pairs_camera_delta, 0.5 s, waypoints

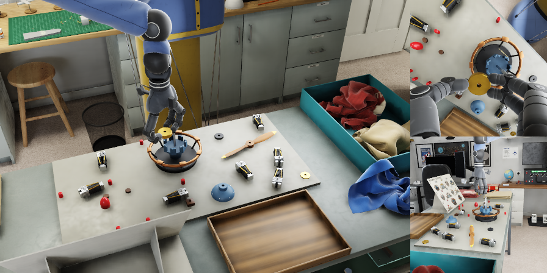R -127 -8 1376, 2 78 62, 56 -53 64, 35, tips 0 -30 158, 15 28 160, -15 27 160. Base. Camera 1014, -1 -78 -62

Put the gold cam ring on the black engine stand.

position x=+24 y=-48 z=+39 rotation rx=+0.7 ry=-1.7 rz=-1.5 grip=-15 thumb thumb_x=+0 thumb_y=+8 thumb_z=-3 index index_x=+0 index_y=-7 index_z=-3 middle middle_x=+0 middle_y=-7 middle_z=-3 | base forward=+0 left=+0 turn_left=+0.0
